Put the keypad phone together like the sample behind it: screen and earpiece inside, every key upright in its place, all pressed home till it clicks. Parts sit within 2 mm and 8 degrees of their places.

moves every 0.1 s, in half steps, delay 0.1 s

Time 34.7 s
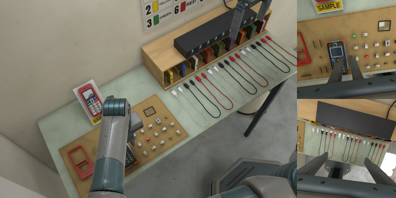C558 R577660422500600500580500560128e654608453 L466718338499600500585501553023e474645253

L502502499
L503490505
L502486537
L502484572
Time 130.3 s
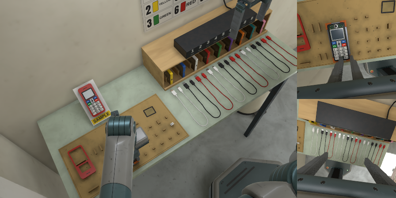C558 R576660422500600500580500560128e654607453 L471717324500600500585500553023e479647239

L524496517
L520506513
L512514506
L507516501
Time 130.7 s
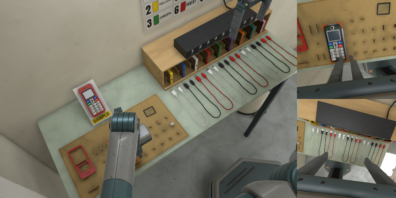C558 R576660422500600500580500560128e654607453 L474718326500600500585500553023e478647241

L504514500
hold
L504506500
L504494500
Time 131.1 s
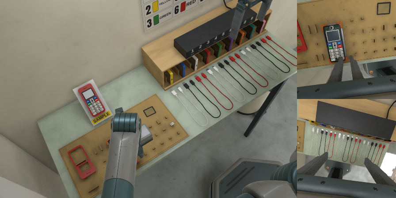C558 R577660422500600500580500560128e654607453 L474718326499600500585501553023e478647241

L512486507
L529478524e491486527
L551476546e481482552
L577480572e471478578
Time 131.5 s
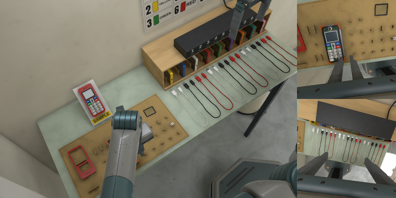C558 R576660422500600500580500560128e654608453 L477716329500600500585500553023e477646244

L596488593e466476612
L611496609
L617500612
L617504612
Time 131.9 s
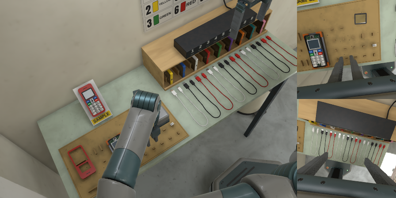C558 R576660422500600500580500560128e654608453 L492715345499600500585501553023e472642263

L604512600e485490647
L587526582
L562534559
L536534534
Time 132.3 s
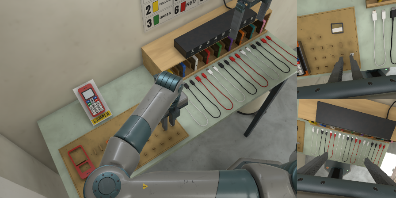C558 R577660422500600500580500560128e654607453 L507719359499600499585501553023e470641283

L518528514
L508520503
hold
L502504499
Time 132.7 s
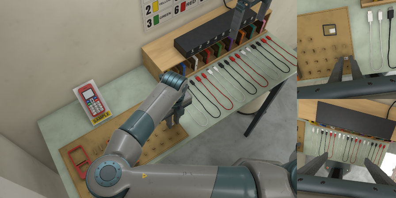C558 R576660422500600500580500560128e654607453 L509723361500600500585500553023e470643286

hold
hold
hold
L502498499500500500496
hold
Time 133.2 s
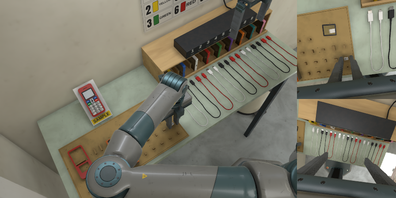C558 R576660422500600500580500560128e654607453 L508723361500600500585500553021e470644286

hold
L503498501500500500496
hold
L502498499500500500496
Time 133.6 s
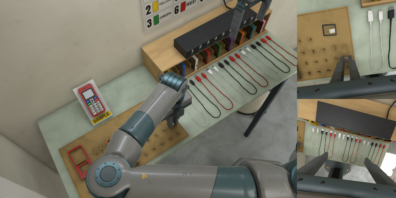C558 R576660422500600500580500560128e654607453 L508723361500600500585500553015e470644286

hold
hold
L502496499
L502486499
L499474498
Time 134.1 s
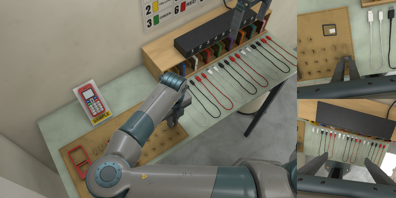C558 R576660422500600500580500560128e654607453 L508723361500600500585500553014e470643286

L487458486
L470452470
L446460448
L426476429e507496399
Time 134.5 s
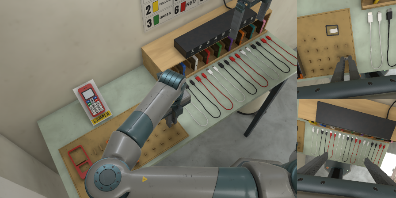C558 R577660422500600500580500560128e654607453 L506717359500600500585500553014e470641280

L406488412
L394494400
L386496393
L385496391
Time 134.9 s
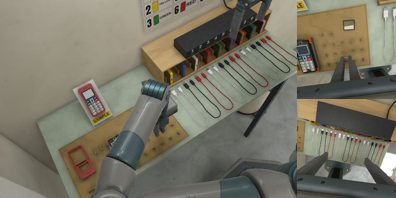C558 R576660422500600500580500560128e654607453 L491715345501600500585499553014e472643259

L391496395
L402496403
L419500419
L438504437
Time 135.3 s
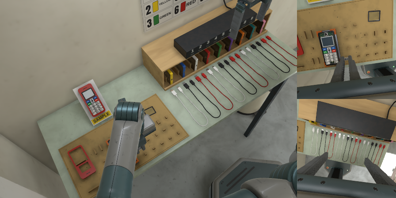C558 R576660422500600500580500560128e654607453 L474715329501600500585499553014e478646243

L461508461
hold
L494502492
L501500497
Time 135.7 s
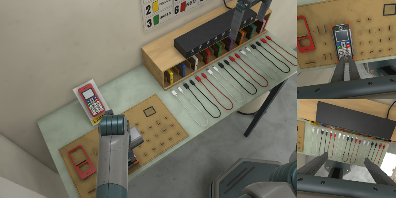C558 R576660422500600500580500560128e654608453 L467716323500600500585500553014e479647239

hold
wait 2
L504500498
L504504498
L504506498
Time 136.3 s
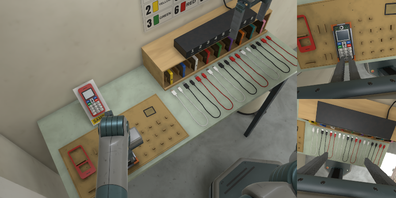C558 R576660422500600500580500560128e654608453 L467716323500600500585500553014e479647238

L504506498
L504504498
hold
hold
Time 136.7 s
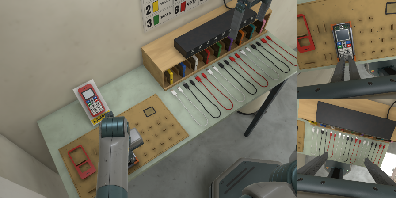C558 R576660422500600500580500560128e654607453 L467718323500600500585500553014e480647238

hold
L502498499500500500514
L502498499500500500509
hold
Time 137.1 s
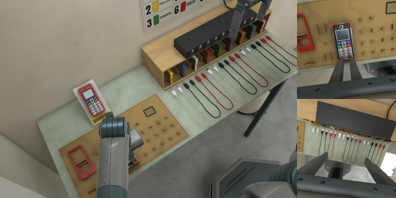C558 R576660422500600500580500560128e654607453 L467718323500600500585500553024e480647238

hold
hold
L502492499
L499488498
L488486494
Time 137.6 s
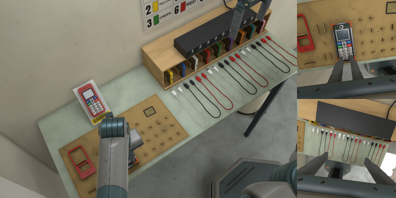C558 R576660422500600500580500560128e654608453 L467717322500600500585500553023e480647238

L480490492
L480500492
L488510494
L496516497
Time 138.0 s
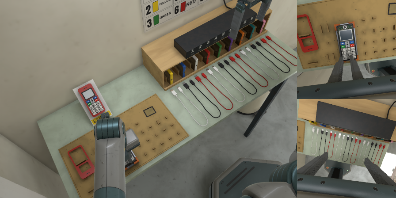C558 R576660422500600500580500560128e654608453 L464717321500600500585500553023e480647237

L500516500
hold
hold
L500498500
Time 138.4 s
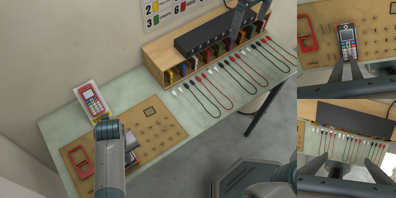C558 R577660422500600500580500560128e654608453 L464718321500600500585500553022e480647237

L496488500
L472480502497498504500
L440472509495496509500e488484530
L400474513494496512500e481480547
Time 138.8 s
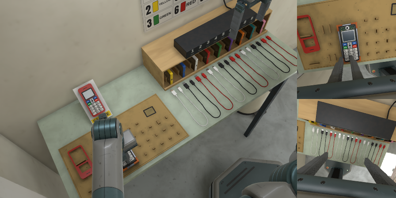C558 R576660422500600500580500560128e654608453 L460716322499600499585501553023e479647239

L366480516491494513500
L344488518489494514500
L338496519487494515500
L357512516489494514500
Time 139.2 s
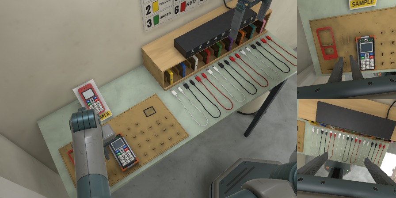C558 R576660422500600500580500560128e654607453 L437714325493600494583509556023e475644250

L383524515491496513500
L424528508
L460522504
L485512501
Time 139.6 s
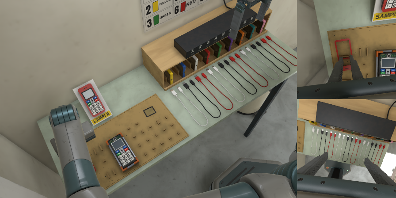C558 R576660422500600500580500560128e654607453 L422718326489599490581515557023e472645259

hold
hold
L503498501501500502500
hold
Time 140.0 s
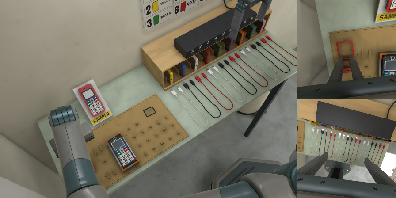C558 R576660422500600500580500560128e654607453 L422719327488599490581516557023e472645259

hold
L504498498501500502540
L504498498500500500540
L504498498500500500540
L502496499500500500518
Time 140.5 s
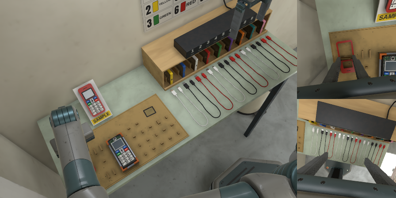C558 R576660422500600500580500560128e654607453 L422719326488599490581516557063e472645259

hold
L503496501
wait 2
L504500498
L503508496
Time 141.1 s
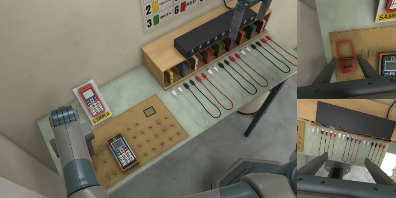C558 R576660422500600500580500560128e654607453 L422719327488599490581516557073e472645259

L502516495503500501500
L502520495
L503520496
L502516499
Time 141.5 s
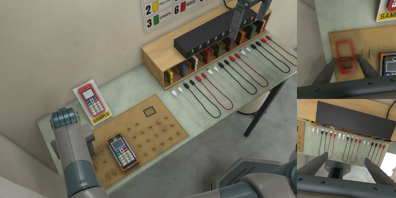C558 R576660422500600500580500560128e654607453 L422722326487599491581515557073e473646258

L502512499500500500500
hold
hold
hold
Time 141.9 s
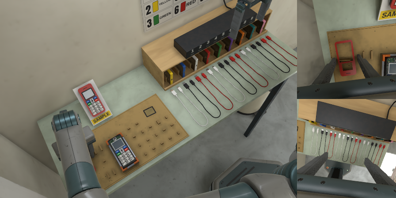C558 R576660422500600500580500560128e654607453 L422724326488599491581515557073e473647258

L502500499500500500477
hold
hold
hold
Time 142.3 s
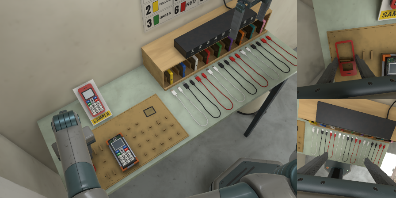C558 R576660422500600500580500560128e654607453 L421724326488599491581515557059e473647258

hold
L504488498
L504478498
L502460499
L503446501
L505442502500508500500
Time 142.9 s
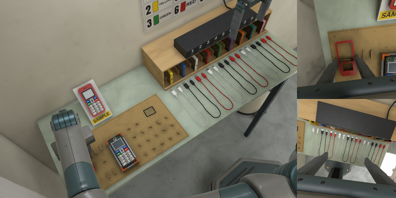C558 R576660422500600500580500560128e654607453 L421721326488599492581515557059e473646258

L509444500500516500500e500482500
L514460502499530498500e505482491
L521476503499542498500
L527488505501556497500
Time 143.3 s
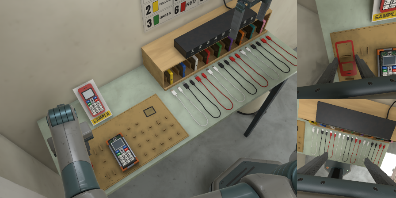C558 R576660422500600500580500560128e654608453 L422713326487599493586515549059e473643256

L532494507501566497500
L537496507500576496500
L541496507500586496500
L544498508500594496500
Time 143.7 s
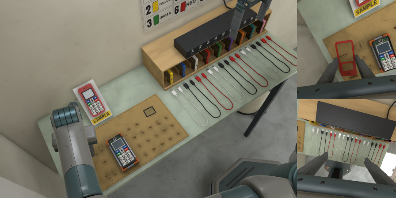C558 R576660422500600500580500560128e654608453 L427713327487599497598513515059e474644252

L546498509500600496500
L546498509499604494500
L549498510499610494500
L549498510497614495500e503500492
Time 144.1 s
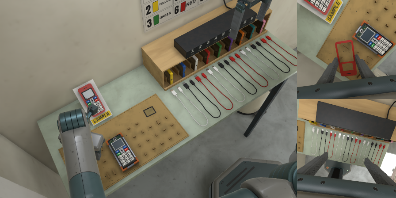C558 R576660422500600500580500560128e654608453 L434713328490599504592511462059e476645248

L550498511497616495500e501498497
L550498511496616495500e499496503
L552498510496618495500e497498508
L554496510494616496500e497498508
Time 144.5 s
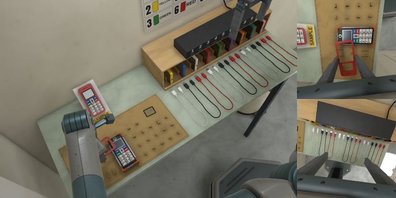C558 R576660422500600500580500560128e654607453 L441713330496600506552508415059e476645247

L551496509495616498500e496498511
L551494509495612498500e495498513
L549496510496608500500e494498516
L546496509496604500500e494498516
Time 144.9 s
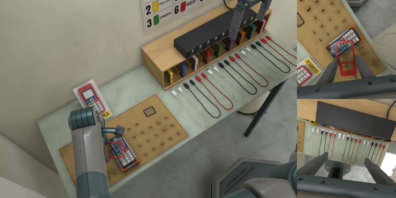C558 R576660422500600500580500560128e654607453 L449713331501600505493505400059e476644248

L542496509496598502500e494498516
L539498508496590502500e495494518
L536498505496582502500e496496511
L531498505496572502500
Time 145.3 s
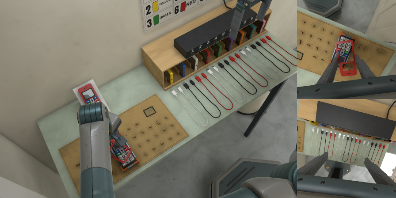C558 R576660422500600500580500560128e654608453 L455713333501600502443502418059e475644249

L529498504496562502500
L521506503498550501500
L517516503498538501500
L512518501
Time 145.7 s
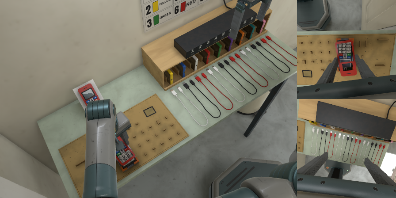C558 R576660422500600500580500560128e654607453 L459713333501600500419501441059e475644250

L507514501
L504508500501504502500
hold
hold
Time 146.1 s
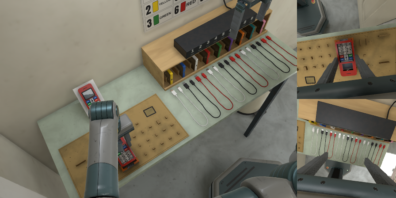C558 R576660422500600500580500560128e654607453 L460716334501600499415500447059e475644250

hold
hold
L504502500501500502500
L504506500502500504500
L504508498
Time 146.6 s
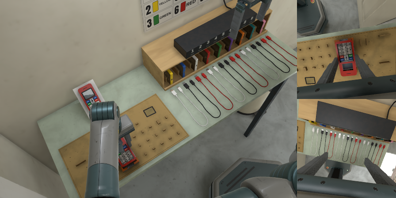C558 R576660422500600500580500560128e654607453 L460716334500600500415500447059e475645250

L504508498502500504500
L502508499
L502508499
L500508500
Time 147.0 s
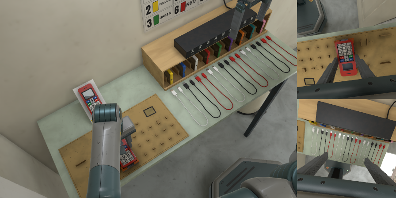C558 R576660422500600500580500560128e654607453 L460718333498600501415499447059e475645249

L501508502
L501512502
L501514502
hold
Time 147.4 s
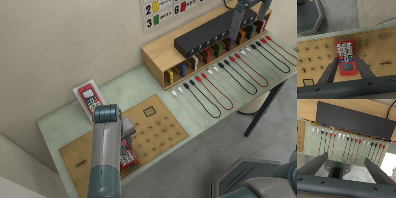C558 R577660422500600500580500560128e654607453 L460719333499600501415499447059e475646249

hold
L500504500
L500498500
L502496499
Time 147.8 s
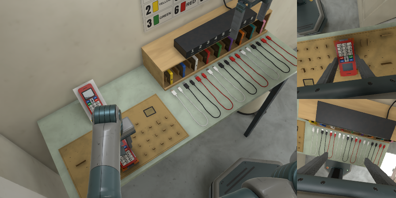C558 R577660422500600500580500560128e654608453 L460719334499600501415500447059e475646249

hold
hold
hold
L503498501505500496500
L503500501506500490500
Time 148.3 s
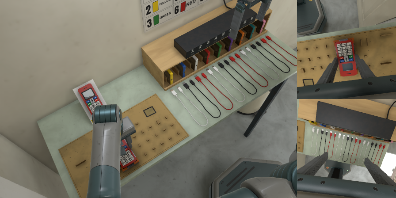C558 R576660422500600500580500560128e654607453 L460719334498600501415499447059e475646249

L502502499
L502506499
L502510499
L502514499
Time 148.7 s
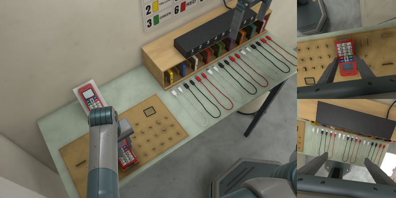C558 R576660422500600500580500560128e654607453 L460719334503600503415504447059e475646248

L500514500
L502512499500500500500
L502508499
L502502499
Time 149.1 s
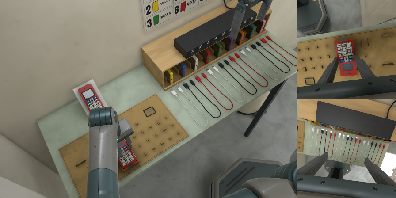C558 R577660422500600500580500560128e654608453 L460720334503600504415504447059e475646248

hold
hold
hold
L502502499500500500514
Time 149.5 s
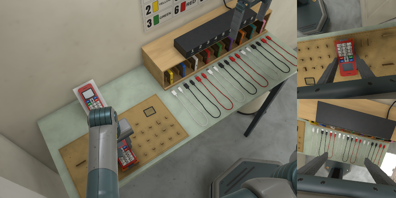C558 R576660422500600500580500560128e654608453 L460720334503600503415505447059e475646248

L502502499500500500513
hold
hold
L504494500
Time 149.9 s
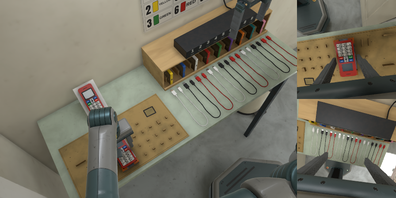C558 R576660422500600500580500560128e654607453 L460720334503600503415505447072e475646248

L504486500
L504476503
L511470517
L520470532498502501500
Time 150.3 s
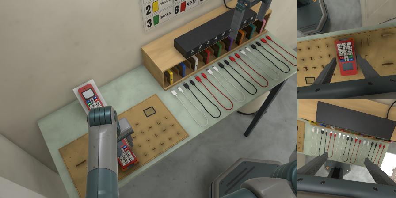C558 R576660422500600500580500560128e654607453 L460718334503600503415505447072e475646249

L537476558499504503500e483484557
L549484578499506503500e479480577
L563492598497506504500
L572496612497508504500
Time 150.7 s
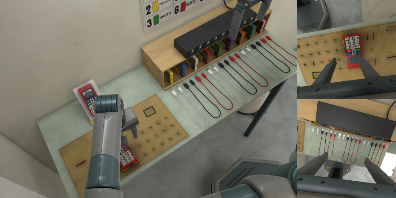C558 R576660422500600500580500560128e654608453 L466715345502600503414503449072e473643258

L576498621496508502500
L576500623498508501500
L571510619498506501500
L569520609499506503500e498498628
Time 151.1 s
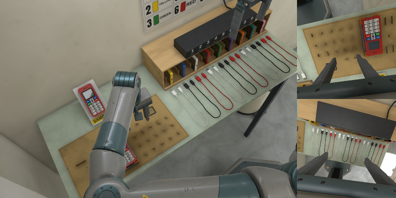C558 R576660422500600500580500560128e654607453 L477715364501600500412501453072e470641279

L560532591499506503500e501504608
L550538571
L533534544
L519524522
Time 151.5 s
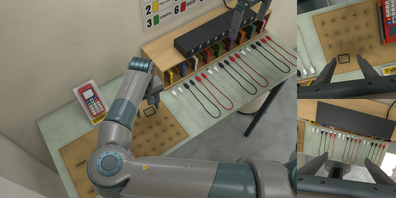C558 R576660422500600500580500560128e654607453 L485721376500600499411500455072e470642294

hold
hold
L502500499
hold
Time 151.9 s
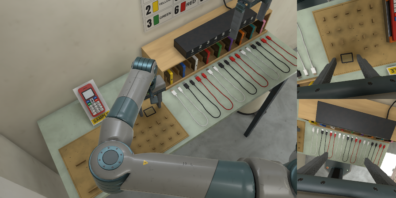C558 R576660422500600500580500560128e654607453 L486723377500600500411500455072e470643295

hold
hold
L502498499500500500487
hold
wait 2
